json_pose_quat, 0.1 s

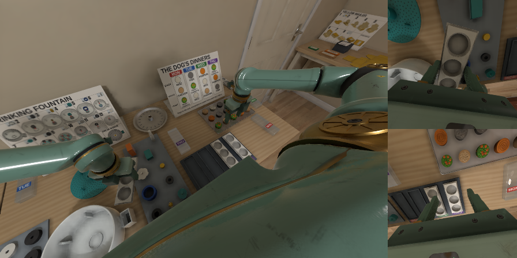R 349 -432 160, 0 0 -100, 0 -100 0, 69. L 344 94 148, 0 1 -100, -42 -91 -1, 58. Base. Camera 94 -40 637, 50 -32 -80, -54 -84 0
{"right": {"position": [0.349, -0.432, 0.160], "rotation": [0.001, 1.000, 0.002, -0.001], "gripper": 0.069}, "left": {"position": [0.344, 0.094, 0.148], "rotation": [0.004, -0.977, 0.213, 0.000], "gripper": 0.058}, "base": [0.000, 0.000, 0.000]}

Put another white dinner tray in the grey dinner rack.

{"right": {"position": [0.349, -0.431, 0.160], "rotation": [0.002, 1.000, 0.001, -0.001]}, "left": {"position": [0.340, 0.081, 0.147], "rotation": [0.000, -0.970, 0.242, 0.000], "gripper": 0.048}}
